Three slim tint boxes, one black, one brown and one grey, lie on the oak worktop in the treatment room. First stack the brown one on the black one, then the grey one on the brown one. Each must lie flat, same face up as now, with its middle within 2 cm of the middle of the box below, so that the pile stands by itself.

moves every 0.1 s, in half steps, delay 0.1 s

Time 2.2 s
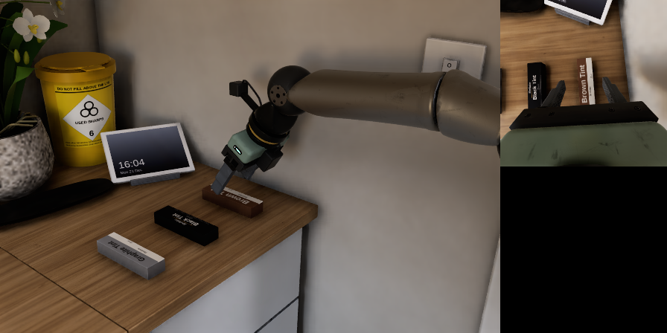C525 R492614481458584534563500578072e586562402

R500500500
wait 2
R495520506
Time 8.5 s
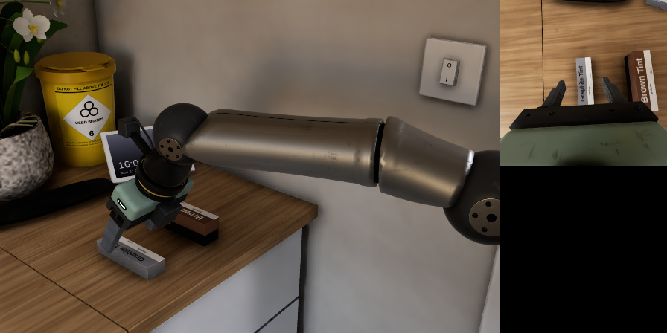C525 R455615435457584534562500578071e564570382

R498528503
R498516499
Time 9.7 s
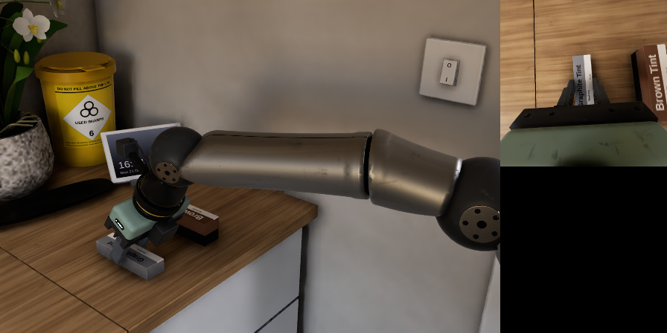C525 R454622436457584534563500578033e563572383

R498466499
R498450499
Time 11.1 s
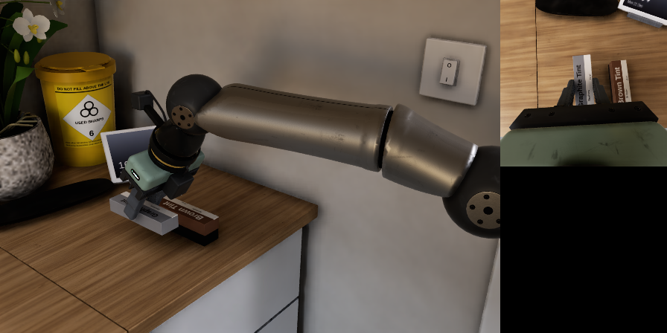C525 R460607444457584534563500578033e567569386

R543498553
R537504544
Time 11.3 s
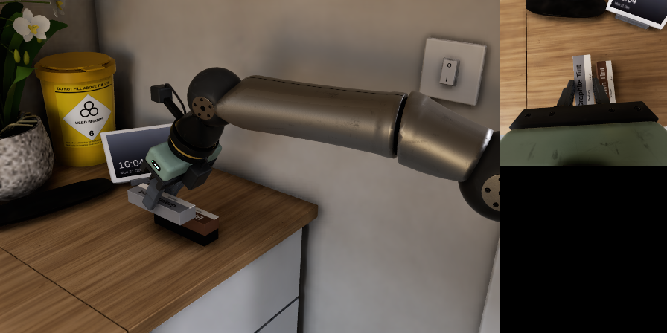C525 R466606450457584534562500578033e571566389

R531508535
R519516521
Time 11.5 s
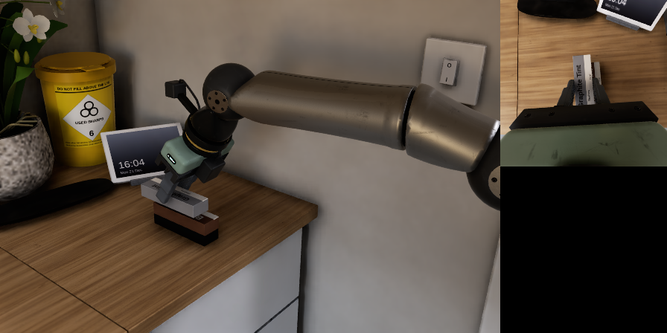C525 R470607455457584534562500579033e574564391

R510522510
R503520502
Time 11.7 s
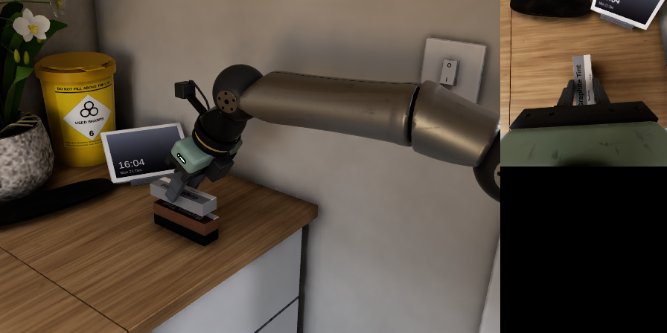C525 R473608458457584533562501579033e575564392

R502514501
hold
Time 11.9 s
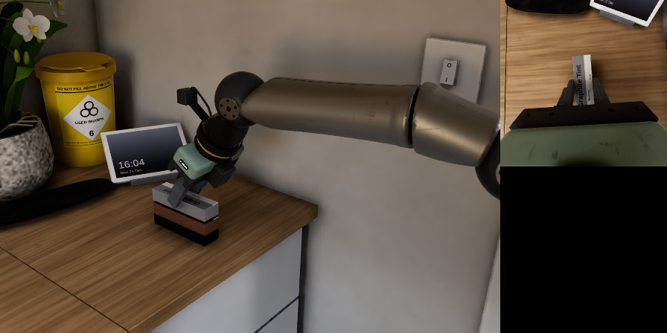C525 R473611458457584534562500579033e576563392

hold
R498502499
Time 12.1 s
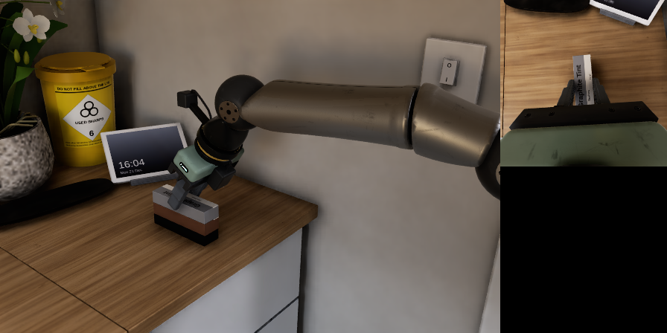C525 R473611458457584534562500578033e576563392

hold
R500502500500500500530
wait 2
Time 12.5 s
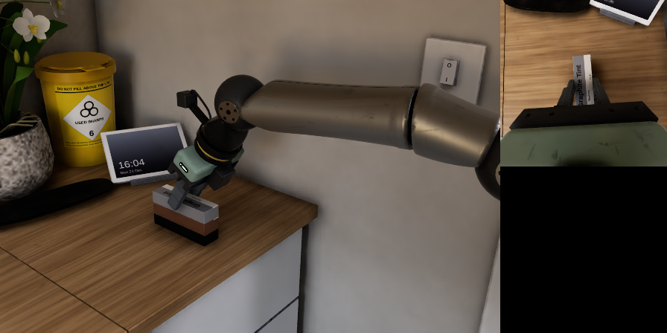C525 R473612458457584534562500579045e576563392

hold
R500494500
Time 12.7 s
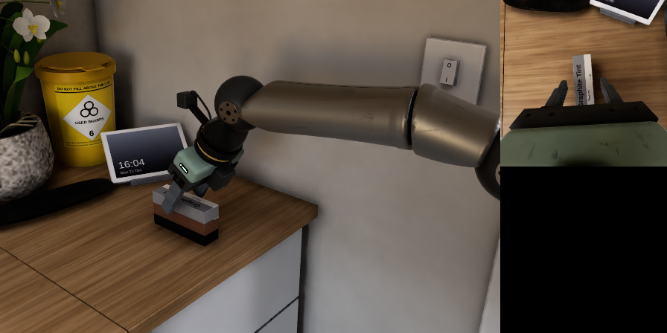C525 R473612458457584534562500578063e576563392

R504470498
R510444493500500500508
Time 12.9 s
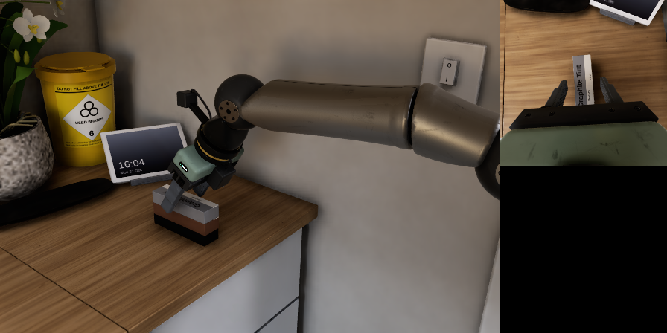C525 R473611458457584534562500578063e576563392

R527426480
R545424466500500500511
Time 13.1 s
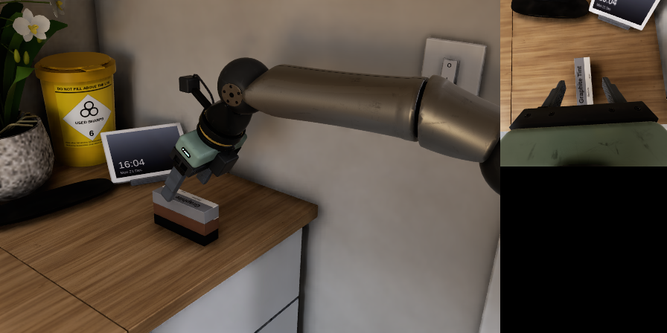C525 R475603457457584534562500578071e577562391

R557428452
R559442449498500499506
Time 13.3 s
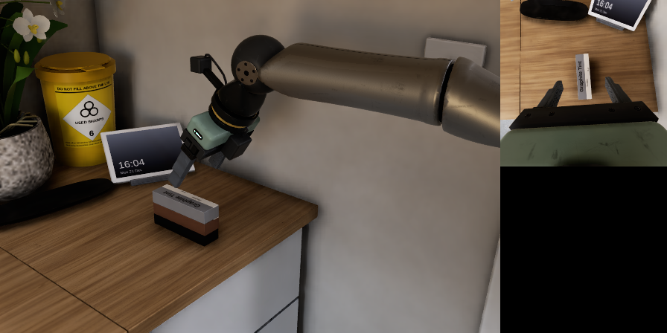C525 R481595453457584534562500578082e581557388

R552458459
R541470471
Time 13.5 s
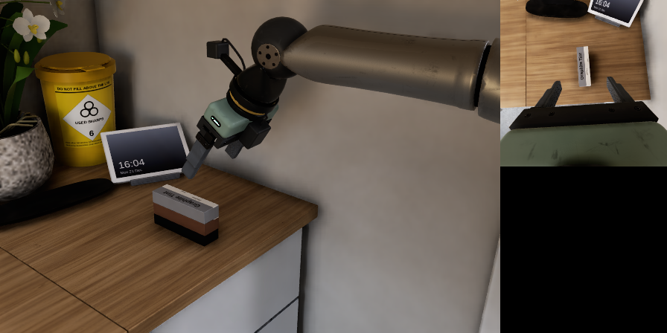C525 R487589447457584533562501579088e588551383

R522484484500500500500
hold
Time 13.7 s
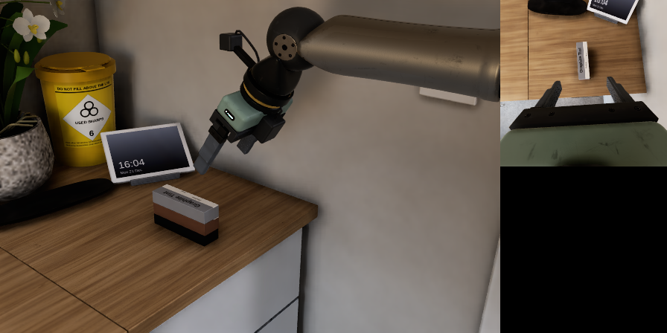C525 R491586444457584533562501578088e593548380

hold
hold
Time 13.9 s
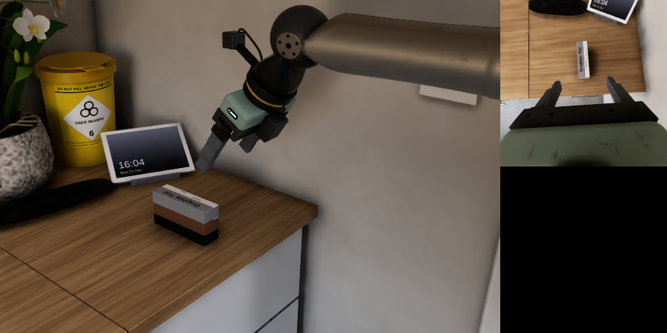C525 R491586444457584533562501579088e594547379

hold
hold
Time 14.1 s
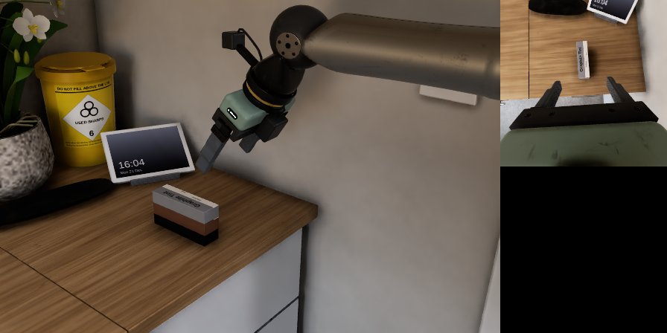C525 R491586444457584533562501579088e594547380

hold
hold
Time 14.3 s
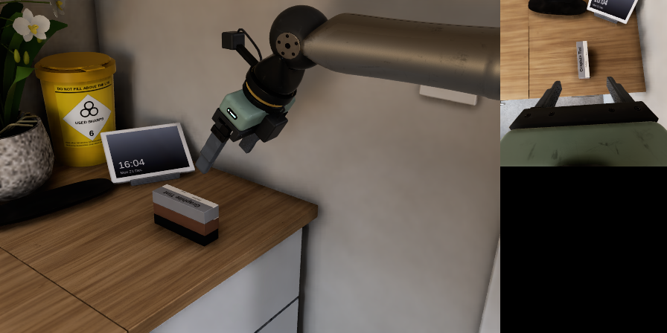C525 R491586444457584533562501579088e594547380

hold
hold
